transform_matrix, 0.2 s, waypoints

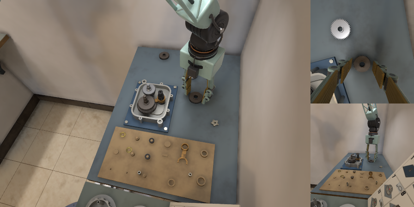R 699 -501 38, 0 1 -100, -39 -92 -1, 68. Camera 213 -510 733, 50 20 -84, 23 -97 -10
matrix: 0.920 -0.393 0.000 0.699 -0.393 -0.920 0.006 -0.501 -0.003 -0.006 -1.000 0.038; gripper: 0.068

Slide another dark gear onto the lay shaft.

matrix: 0.919 -0.394 0.001 0.698 -0.394 -0.919 -0.003 -0.500 0.002 0.002 -1.000 0.032
